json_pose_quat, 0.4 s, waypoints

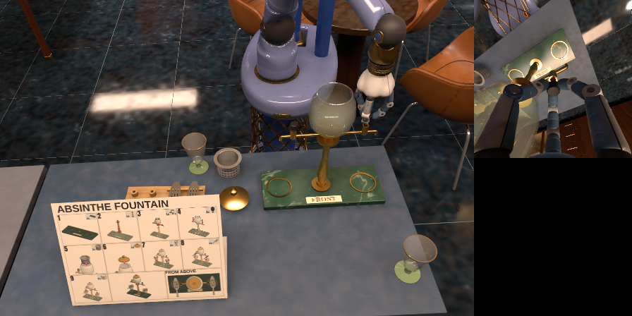R 397 281 313, 0 0 -100, 75 66 0, 17, tips 0 -16 146, 15 8 146, -14 8 147. Base. Camera 1267 114 1065, -66 -15 -74, -17 98 -5
{"arm": {"position": [0.397, 0.281, 0.313], "rotation": [0.001, -0.410, -0.912, 0.000], "gripper": 0.017, "thumb": [0.000, -0.016, 0.146], "index": [0.015, 0.008, 0.146], "middle": [-0.014, 0.008, 0.147]}, "base": [0.000, 0.000, 0.000]}

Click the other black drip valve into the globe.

{"arm": {"position": [0.397, 0.281, 0.308], "gripper": 0.002, "thumb": [0.000, -0.007, 0.142], "index": [0.005, 0.002, 0.141], "middle": [-0.001, 0.001, 0.141]}}
